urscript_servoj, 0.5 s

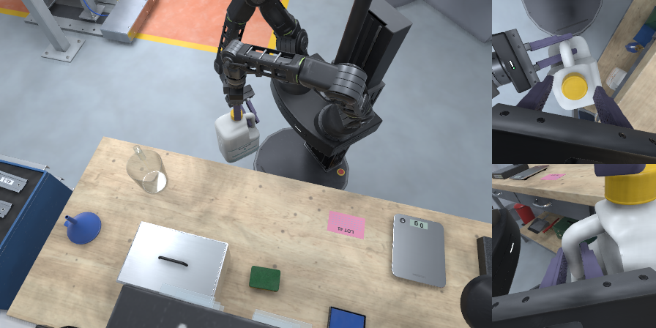R joints -27 27 -47 139 68 69 16, 340 -42 912, 0 90 -44, 100 0 0, 24. L joints -12 29 38 97 -31 78 -150, 405 -51 1035, -1 1 -100, 52 86 1, 69. Torso joints 530. Camera 751 589 1983, -24 -40 -89, -86 51 0
servoj([-0.4712, 0.4762, -0.8189, 2.4311, 1.1881, 1.2073, 0.2838]) # right
rq_move(199) # right
servoj([-0.2171, 0.5079, 0.6642, 1.6981, -0.5444, 1.3699, -2.6209]) # left
rq_move(94) # left
set_torso([0.530])

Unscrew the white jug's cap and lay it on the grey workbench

servoj([-0.4712, 0.4641, -0.8221, 2.4395, 1.1911, 1.2026, 0.2589]) # right
rq_move(255) # right
servoj([-0.2060, 0.5204, 0.6512, 1.7539, -0.5680, 1.2988, -2.6037]) # left
rq_move(102) # left
